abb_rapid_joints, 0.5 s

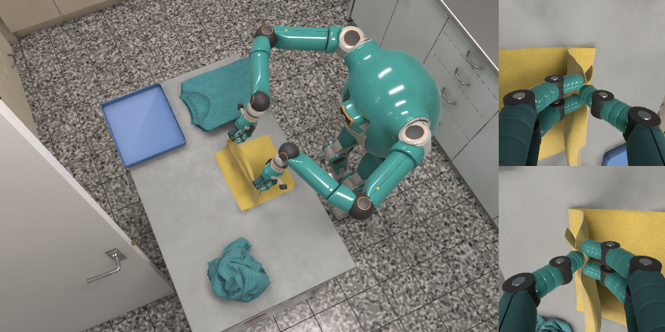R joints 99 53 -70 98 -111 81 67, 599 -121 131, 45 0 -89, -89 -1 -45, 0, tips 0 -6 144, 12 7 145, -12 7 145. L joints 95 49 -63 97 -115 87 68, 596 104 132, 45 0 -89, 89 1 45, 0, tips 0 5 143, 12 -6 145, -12 -6 146. Torso joints 448. Base. Camera 888 680 1794, -16 -37 -92, -91 41 -1
T_ROB_R: MoveAbsJ [99.3,53.4,-69.6,97.9,-110.8,81.4,67.3], vmax, fine, tool0;
T_ROB_R: g_MoveTo 0.0;
T_ROB_R: Set_thumb [0.0,-6.0,143.6];
T_ROB_R: Set_index [11.5,7.3,145.2];
T_ROB_R: Set_middle [-11.5,6.9,145.2];
T_ROB_L: MoveAbsJ [95.4,49.3,-62.9,97.3,-115.0,86.9,67.9], vmax, fine, tool0;
T_ROB_L: g_MoveTo 0.0;
T_ROB_L: Set_thumb [0.0,5.5,143.5];
T_ROB_L: Set_index [11.5,-6.4,145.1];
T_ROB_L: Set_middle [-11.5,-6.1,145.6];
Set_torso [448.3];
Set_base [0.0,0.0,0.0];

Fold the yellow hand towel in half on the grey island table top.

T_ROB_R: MoveAbsJ [96.2,56.1,-72.9,109.6,-118.3,79.9,77.5], vmax, fine, tool0;
T_ROB_R: Set_thumb [0.0,5.1,138.1];
T_ROB_R: Set_index [11.5,-1.6,141.2];
T_ROB_R: Set_middle [-11.5,-2.1,141.2];
T_ROB_L: MoveAbsJ [90.7,51.8,-64.6,109.1,-122.1,86.2,76.8], vmax, fine, tool0;
T_ROB_L: g_MoveTo 0.4;
T_ROB_L: Set_thumb [0.0,-5.3,138.2];
T_ROB_L: Set_index [11.5,1.6,141.7];
T_ROB_L: Set_middle [-11.5,3.8,141.3];
